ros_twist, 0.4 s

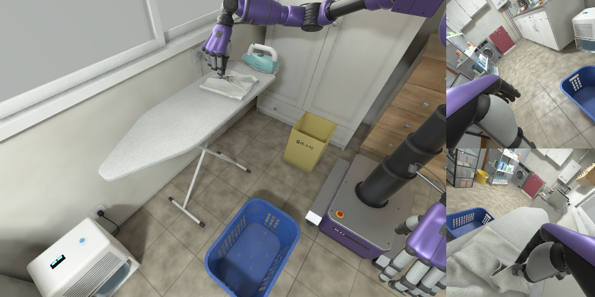R 305 -1058 953, -1 0 -100, 98 18 -1, 0, tips 26 71 219, 28 96 221, 11 79 110, -17 75 98, -39 73 89. L 662 -4 791, 0 0 -100, -100 0 0, 168, tips 26 18 216, 37 -182 218, 7 -183 219, -22 -184 213, -49 -181 180. Camera 1195 -330 1591, -51 -42 -75, -62 78 -1

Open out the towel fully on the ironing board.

right_twist: {linear: {x: 0.025, y: -0.006, z: 0.049}, angular: {x: -0.01, y: -0.02, z: -0.21}}
right_gripper: {position: 0.000}
right_thumb: {thumb_x: 0.000, thumb_y: 0.000, thumb_z: 0.000}
right_index: {index_x: 0.000, index_y: 0.000, index_z: 0.000}
right_middle: {middle_x: 0.000, middle_y: 0.000, middle_z: 0.000}
right_ring: {ring_x: 0.000, ring_y: 0.000, ring_z: 0.000}
right_little: {little_x: 0.000, little_y: 0.000, little_z: 0.000}
left_twist: {linear: {x: 0.000, y: 0.000, z: 0.000}, angular: {x: 0.00, y: 0.00, z: 0.00}}
left_gripper: {position: 0.168}
left_thumb: {thumb_x: 0.000, thumb_y: 0.000, thumb_z: 0.000}
left_index: {index_x: 0.000, index_y: 0.000, index_z: 0.000}
left_middle: {middle_x: 0.000, middle_y: 0.000, middle_z: 0.000}
left_ring: {ring_x: 0.000, ring_y: 0.000, ring_z: 0.000}
left_little: {little_x: 0.000, little_y: 0.000, little_z: 0.000}
